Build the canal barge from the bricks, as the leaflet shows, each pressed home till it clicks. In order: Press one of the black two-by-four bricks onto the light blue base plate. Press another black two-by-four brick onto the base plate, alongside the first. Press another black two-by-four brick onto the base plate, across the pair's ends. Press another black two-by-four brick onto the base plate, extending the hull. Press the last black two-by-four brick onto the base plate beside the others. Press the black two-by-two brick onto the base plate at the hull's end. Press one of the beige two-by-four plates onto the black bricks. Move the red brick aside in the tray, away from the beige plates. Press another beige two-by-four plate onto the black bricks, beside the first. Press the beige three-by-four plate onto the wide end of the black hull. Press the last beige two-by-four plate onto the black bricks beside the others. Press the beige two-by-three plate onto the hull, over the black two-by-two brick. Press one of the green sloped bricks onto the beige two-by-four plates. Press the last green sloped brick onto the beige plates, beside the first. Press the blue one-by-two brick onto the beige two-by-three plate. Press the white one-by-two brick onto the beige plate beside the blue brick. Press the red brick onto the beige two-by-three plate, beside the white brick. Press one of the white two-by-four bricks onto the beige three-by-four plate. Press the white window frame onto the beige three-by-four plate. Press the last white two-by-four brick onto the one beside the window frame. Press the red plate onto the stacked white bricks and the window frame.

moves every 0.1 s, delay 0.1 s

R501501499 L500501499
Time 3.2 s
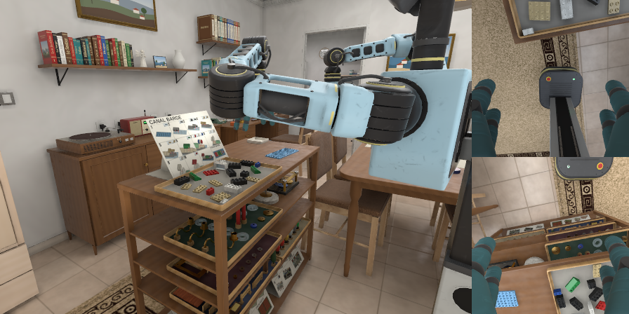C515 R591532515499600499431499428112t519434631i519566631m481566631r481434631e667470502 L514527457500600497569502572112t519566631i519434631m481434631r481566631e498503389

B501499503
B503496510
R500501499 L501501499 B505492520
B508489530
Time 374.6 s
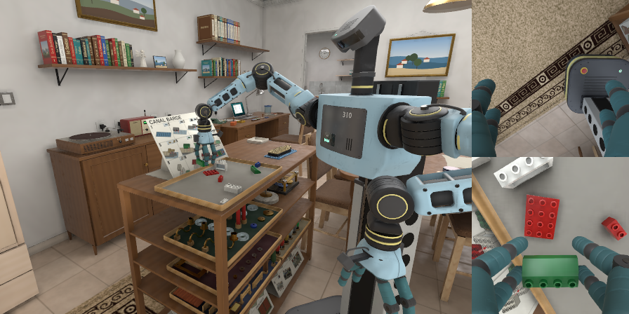C515 R464583540500600499558499419046t519469631i519531631m481536631r481463631e529492552 L568601356503600499469502595112t519566631i519434631m481434631r481566631e635526336

R534497533500484499500m500459486r500542485
R535498535500482499500r500543485
R535499536500479499500m500458485
R535499536501478499500m500457485r500544485
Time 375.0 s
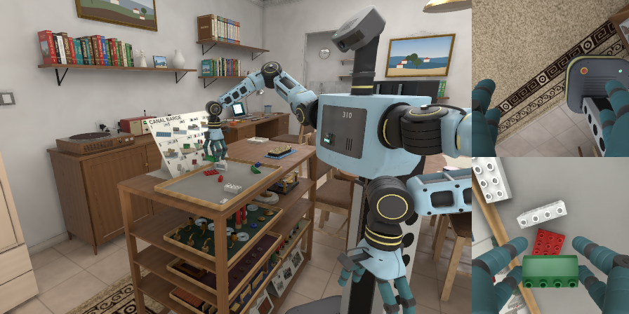C515 R476581552500600499572499431046t519469631i519531631m481536632r481463632e544491562 L568601356503600499469502595112t519566631i519434631m481434631r481566631e635526336

R535499537501476499500r500544484
R536499537501476499500m500456484
R537499536501476499500
R538499536501476499500
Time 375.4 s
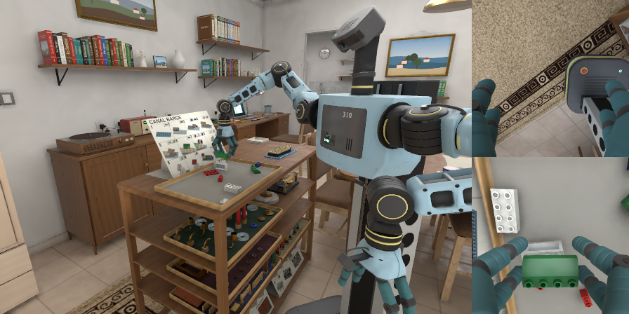C515 R486581562500600499586499449046t519469631i519531631m481536632r481463632e552490565 L568601356503600499469502595112t519566631i519434631m481434631r481566631e635526336

R538499536501475499500
R537500536501475499500
R537501535501475499500
R536501536501476499500
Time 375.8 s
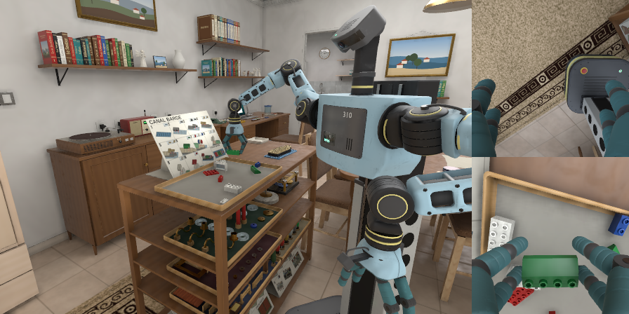C515 R498580574500600500596499473046t519469631i519531631m481536632r481463632e564488567 L568601356503600499469502595112t519566631i519434631m481434631r481566631e635526336

R536501536501476499500
R536500537501476499500
R537500537501476499500
R537500537500476499500
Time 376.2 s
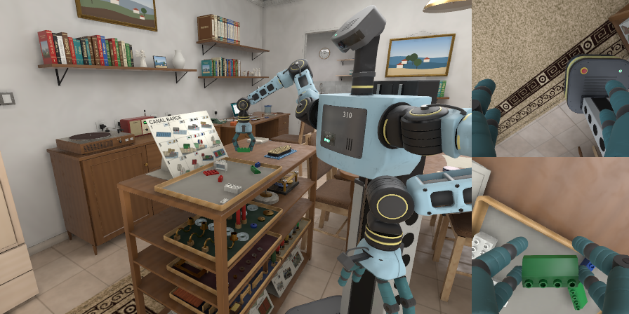C515 R509580586501600500600499499046t519469631i519531631m481536632r481463632e573488567 L568601356503600499469502595112t519566631i519434631m481434631r481566631e634526336

R537500537500476499500
R536500536501476500500
R536500536501476500500
R535501535501475500500
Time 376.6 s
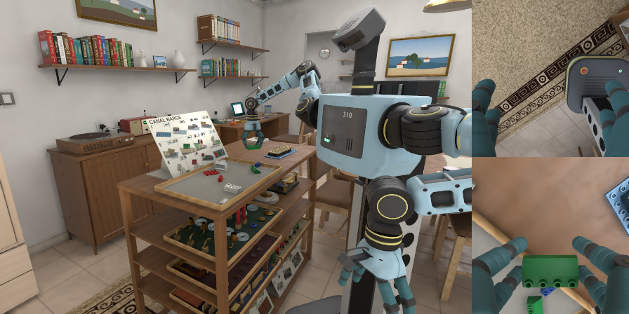C515 R521580598501600500597499525046t519469631i519531631m481536632r481463632e582490567 L568601356503600499469502595112t519566631i519434631m481434631r481566631e634526336

R535501536501475499500
R535501537501476499500
R535501537501477499500
R535500537500478499500
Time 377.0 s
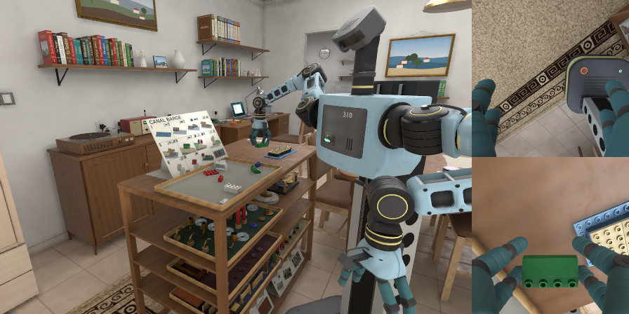C515 R532580609500600501587499550046t519469631i519531631m481536632r481463632e589493568 L568601356503600499469502595112t519566631i519434631m481434631r481566631e634526336

R534500535500480499500
R534501533501482499500
R532502532501485500500
R531503529501488500500
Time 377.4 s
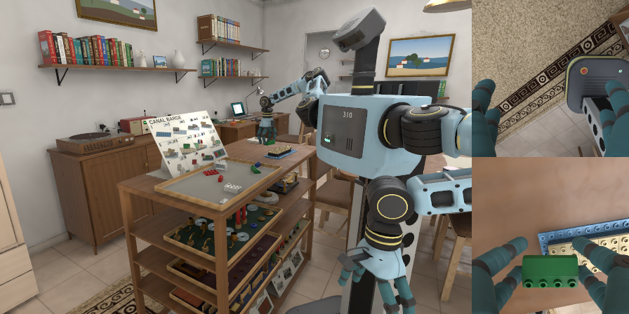C515 R543580621500600501573499568046t519469631i519531631m481536632r481463632e593497569 L568601356503600499469502595112t519566631i519434631m481434631r481566631e634526336

R529504527501490500500
R526505524501493499500
R522506521501495499500
R517508516
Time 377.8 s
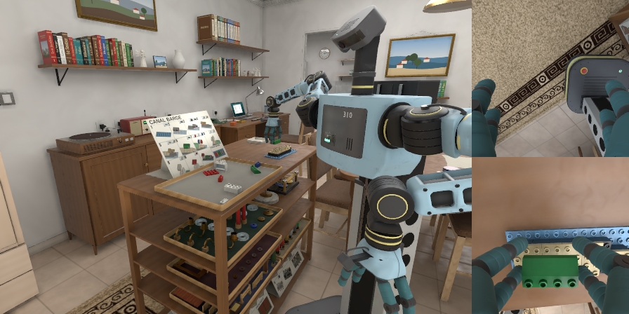C515 R552581631500600501565499576046t519469631i519531631m481536632r481463632e595501570 L568601356503600499469502595112t519566631i519434631m481434631r481566631e634526335

R513511511
R508513506
R504513502
R501511499
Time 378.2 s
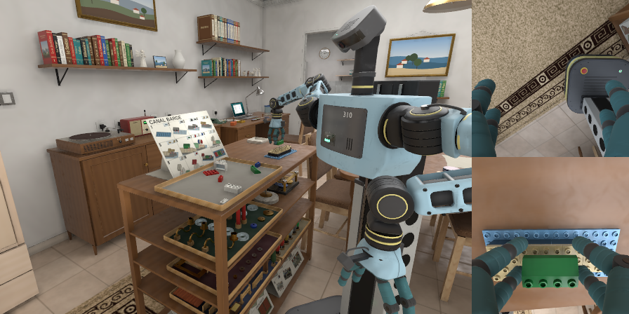C515 R557584636501600501563499578046t519469631i519531631m481536632r481463632e595504571 L568601356503600499469502595112t519566631i519434631m481434631r481566631e634526335

R500508498500500500500
hold
hold
hold
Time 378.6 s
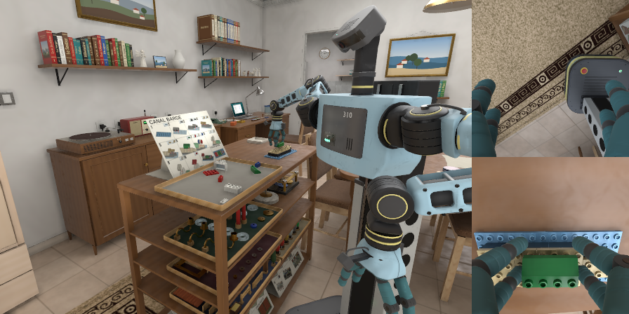C515 R558587636500600501563499578046t519469631i519531631m481536632r481463632e595506572 L568601356503600499469502595112t519566631i519434631m481434631r481566631e634526335

hold
hold
hold
R500500497
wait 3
R499501497
R498502496
R498503496
R498504496
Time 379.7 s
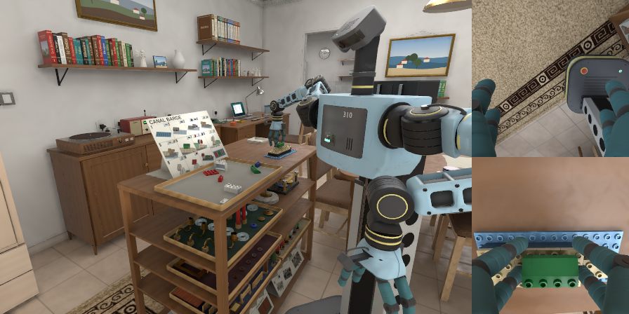C515 R558587636500600501563499578046t519469631i519531631m481536632r481463632e595506572 L568601356503600499469502595112t519566631i519434631m481434631r481566631e634526335

R499504497
R500505497
R500504497
R499504497
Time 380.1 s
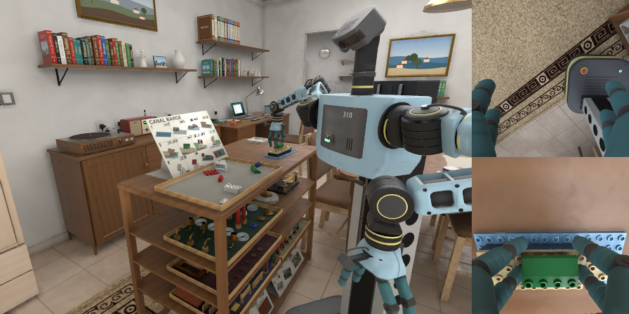C515 R557589636500600501563499578046t519469631i519531631m481536632r481463632e595506572 L568601356503600499469502595112t519566631i519434631m481434631r481566631e634526335

R499503498
R499503498
hold
hold
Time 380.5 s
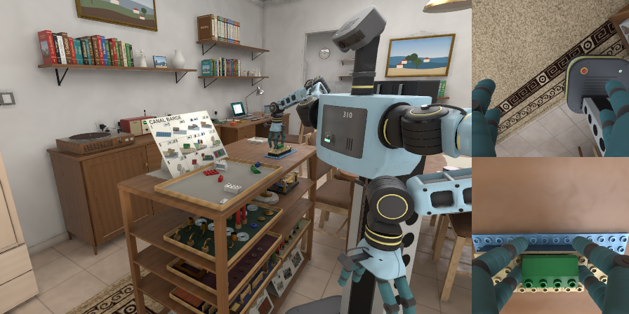C515 R557590636500600501563499578046t519469631i519531631m481536632r481463632e594506572 L568601356503600499469502595112t519566631i519434631m481434631r481566631e634526335

hold
hold
Rt500493500i500508500m500462488r500538488
Rt500488500i500512500m500467491r500534491
Rm500468491r500532491
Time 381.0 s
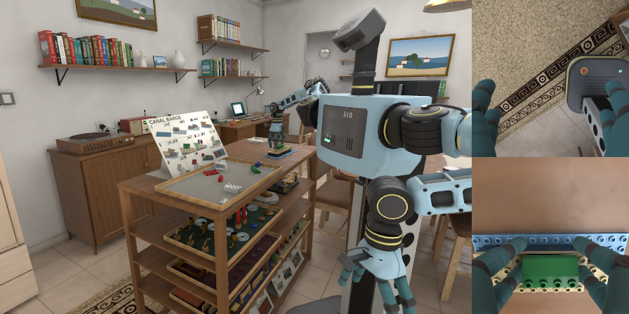C515 R557590636500600501563499578057t519463631i519536631m481536632r481463632e594506572 L568601356503600499469502595112t519566631i519434631m481434631r481566631e634526335

Ri500507500m500469492r500531492
Rm500470492r500530492
Rm500471493r500529493
Rm500472493r500528493
Rm500474494r500527494
Rm500475494r500526494
Rm500476494r500525494
R500500498m500477495r500524495
R500497498m500478495r500523495
R500493497m500479496r500521495
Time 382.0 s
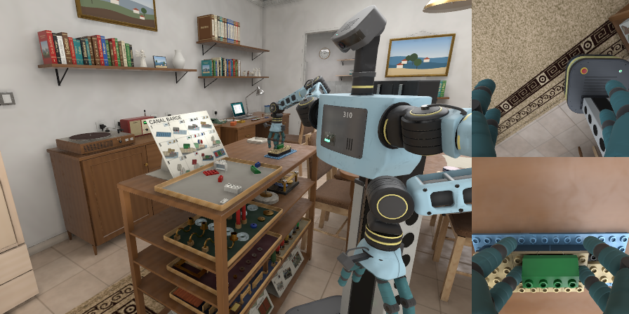C515 R557590636500600501563499578069t519457631i519543631m481537631r481463631e594506572 L568601356503600499469502595112t519566631i519434631m481434631r481566631e634526335

R500488497m500480496r500520496
R500485497m500481496r500519496
R500485496m500482497r500518497
R499487496499500500500m500483497r500517497e500506502
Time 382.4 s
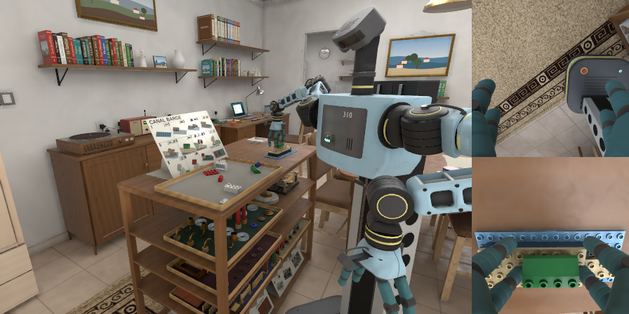C515 R558587636500600501563499578069t519457631i519543631m481537631r481463631e595505572 L568601356503600498469502595112t519566631i519434631m481434631r481566631e634526336

R500492496m500484497r500516497
R499496497m500485498r500515498
Rm500486498r500514498
Rt500504500i500495500m500490499r500510499
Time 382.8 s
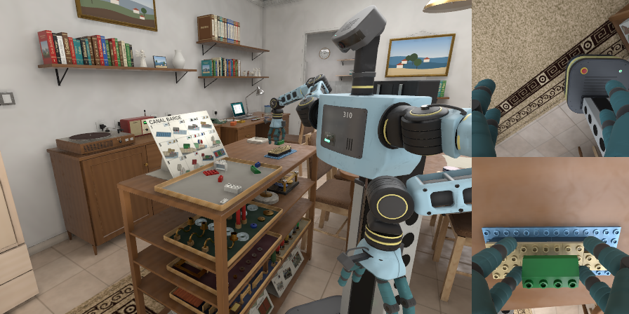C515 R558583635500600500563499578069t519457631i519543631m481537631r481463631e596505571 L568601356503600499469502595112t519566631i519434631m481434631r481566631e634526336

Rm500497500r500503500
Rt500504500m500499500r500501500
Rt500505500i500495500m500499500r500501500
R500500498t500505500i500495500m500499500r500501500
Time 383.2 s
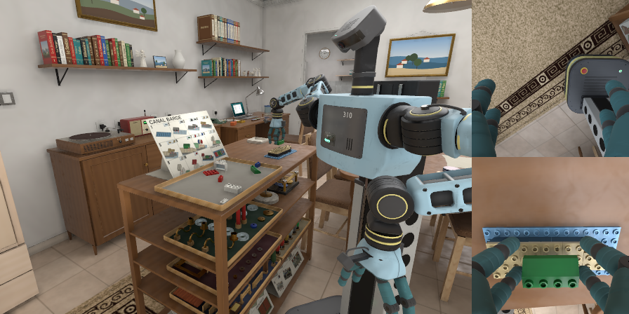C515 R557583635500600500563500578062t519461631i519539631m481538631r481462631e596505571 L568601356503600499469502595112t519566631i519434631m481434631r481566631e634526336

Rt500505500i500495500m500499500r500501500
Rt500505500i500495500r500501500
Rt500505500i500495500m500499500r500501500
Rt500505500i500495500r500501500
